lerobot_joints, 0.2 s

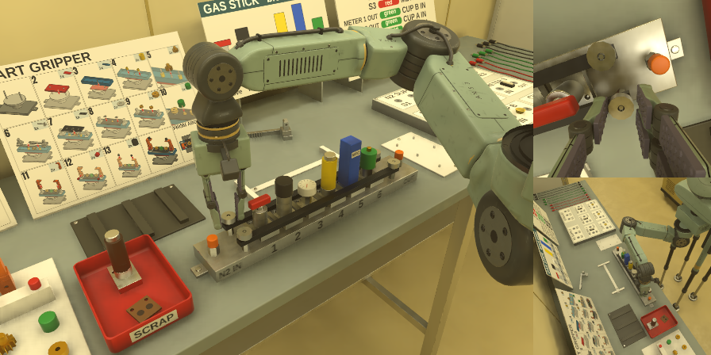R joints 34 104 -80 113 107 -94 102, 621 187 76, 0 0 -100, 35 94 0, 28. Torso joints 616. Base. Camera 96 460 526, 69 -47 -55, -58 -81 -4
{"j1.pos": 33.5, "j2.pos": 104.1, "j3.pos": -79.5, "j4.pos": 113.2, "j5.pos": 107.2, "j6.pos": -93.6, "j7.pos": 101.8, "grip.pos": 24, "t1.pos": 615.6, "forward.pos": 0.0, "left.pos": 0.0, "turn_left.pos": 0.0}

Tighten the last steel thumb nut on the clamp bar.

{"j1.pos": 33.0, "j2.pos": 101.4, "j3.pos": -77.7, "j4.pos": 113.5, "j5.pos": 105.0, "j6.pos": -96.3, "j7.pos": 73.8, "grip.pos": 24, "t1.pos": 614.7, "forward.pos": -0.1, "left.pos": -0.1, "turn_left.pos": 0.0}
